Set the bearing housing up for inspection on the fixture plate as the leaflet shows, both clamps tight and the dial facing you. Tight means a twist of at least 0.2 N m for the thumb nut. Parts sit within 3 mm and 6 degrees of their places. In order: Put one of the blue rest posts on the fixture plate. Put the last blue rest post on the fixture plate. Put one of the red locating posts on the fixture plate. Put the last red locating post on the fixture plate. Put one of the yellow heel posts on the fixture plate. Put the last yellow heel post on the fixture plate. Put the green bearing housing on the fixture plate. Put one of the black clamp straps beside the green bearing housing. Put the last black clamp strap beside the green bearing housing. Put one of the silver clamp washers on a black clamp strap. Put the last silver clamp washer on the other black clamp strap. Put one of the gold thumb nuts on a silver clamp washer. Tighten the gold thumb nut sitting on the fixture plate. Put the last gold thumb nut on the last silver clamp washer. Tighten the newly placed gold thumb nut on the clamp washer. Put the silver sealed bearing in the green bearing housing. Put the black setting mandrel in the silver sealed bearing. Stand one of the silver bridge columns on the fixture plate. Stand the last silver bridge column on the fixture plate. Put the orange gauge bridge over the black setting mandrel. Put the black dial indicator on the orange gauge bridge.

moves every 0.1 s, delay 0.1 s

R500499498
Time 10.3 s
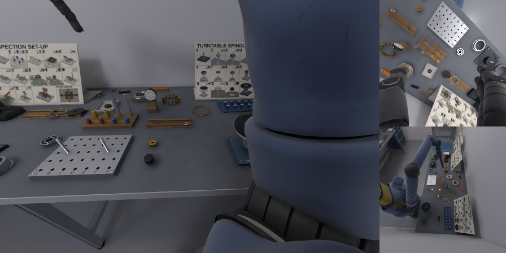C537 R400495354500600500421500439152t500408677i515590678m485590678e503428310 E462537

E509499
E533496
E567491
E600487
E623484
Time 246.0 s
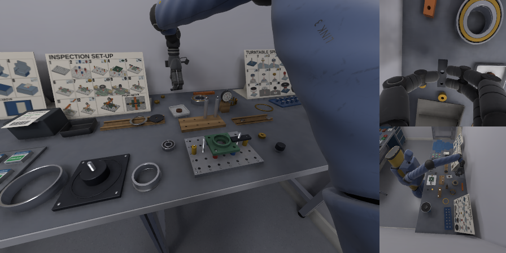C534 R481559438500600501533501406012t500481659i515516660m485516661e541468342 E497534

R508494469499501500500
R507495468
R506495468499501500500
R506494468
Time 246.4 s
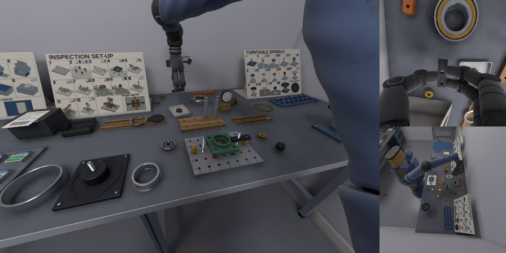C534 R484557425500600500532500405012t500481659i515516660m485516661e554462338 E497534

R506495468499501500500
R507495469
R507495469499501500500e521492491
R506494469
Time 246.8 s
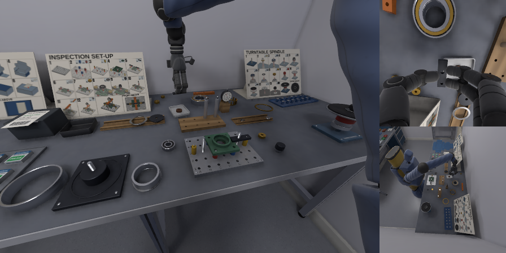C534 R487556412500600500531500405012t500481659i515516660m485516661e566459334 E497534

R506495468500501500500
R507496468500502500500
R507496468
R506496468
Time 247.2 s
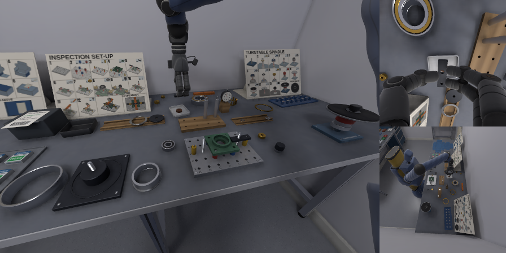C534 R490554399500600501529501404012t500481659i515516660m485516661e576456329 E497534

R506496468499501500500e516495490
R506496468e512487482
R506496468499501500500e511486480
R506497469499501500500
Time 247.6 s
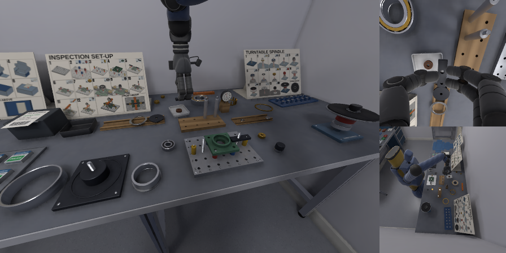C534 R492553386500600501527501404012t500481659i515516660m485516661e584452323 E497534

R507498469499501500500
R508498470499501500500
R508498469499501500500
R507497469499501500500e517498490
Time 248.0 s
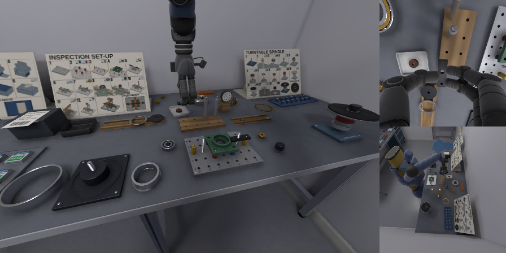C534 R496553373500600500526500403012t500481659i515516660m485516661e591450318 E497534

R507497469
R507496469500501500500
R508497469
R508498469499501500500
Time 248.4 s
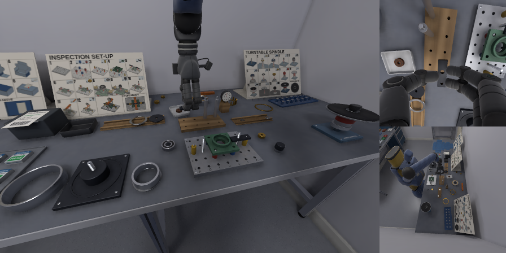C534 R499552360500600501524501403012t500481659i515516660m485516661e599449313 E497534

R507498468e515500491
R507498468499501499500
R506497467
R506498468499501500500
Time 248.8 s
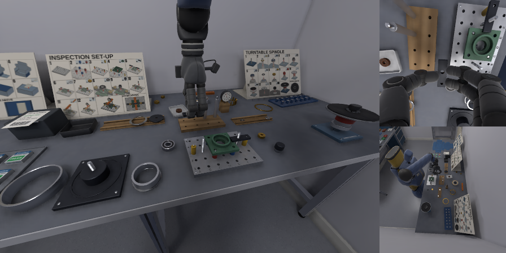C534 R502552347500600501523500403012t500481659i515516660m485516661e605448308 E497534

R507498469499501500500
R507499469499501500500e517507497
R506499470499501500500
R506500472499501500500
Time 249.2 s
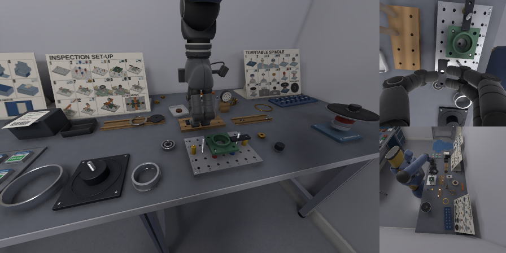C534 R505552334500600500522500402012t500481659i515516660m485516661e612449305 E497534

R505502474
R504505480
R502508486
R501508492
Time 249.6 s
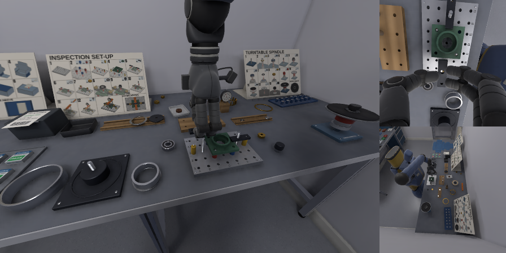C534 R507554325500600500521500402012t500481659i515516660m485516661e616451304 E497534

R500506495
hold
hold
hold
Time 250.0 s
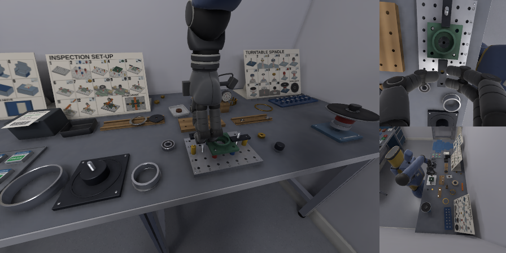C534 R507556323500600500521500402012t500481659i515516660m485516661e617452305 E497534

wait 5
R501501499500501501500
R502503499500501502500e511505499
R502504499500501503500
R501502498
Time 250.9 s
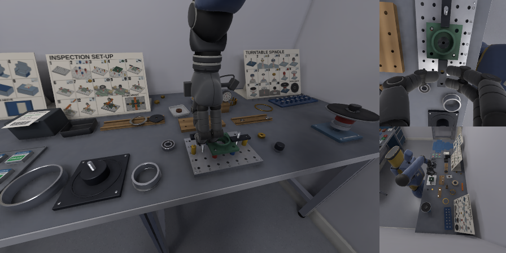C534 R508557323499600499520500402012t500481659i515516660m485516661e619453305 E497534

R500501498501501501500
hold
R499499499500500500500
hold
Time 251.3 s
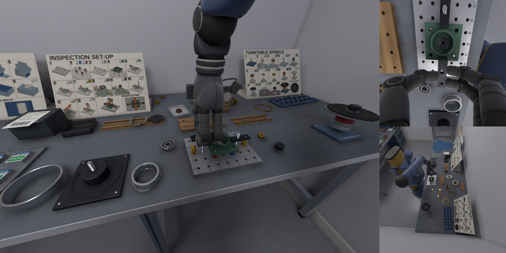C534 R508558323496600500519501402012t500481659i515516660m485516661e621455305 E497534

hold
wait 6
R498499500
R498500500
hold
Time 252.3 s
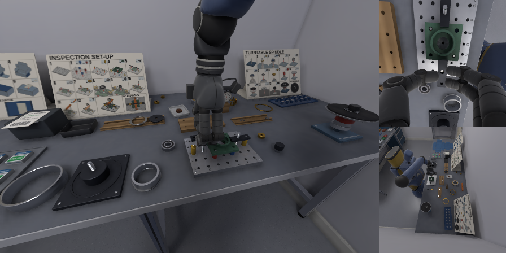C534 R508558323496600500519500402012t500481659i515516660m485516661e621455305 E497534

R499500499
R499500499
R499501499
R500501499
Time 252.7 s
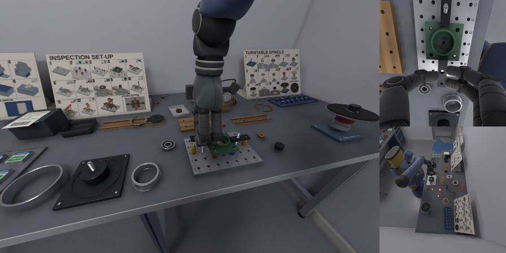C534 R508559323496600500519500402012t500481659i515516660m485516661e621455306 E497534

R499501499
R499502500
R499503500
R500503499
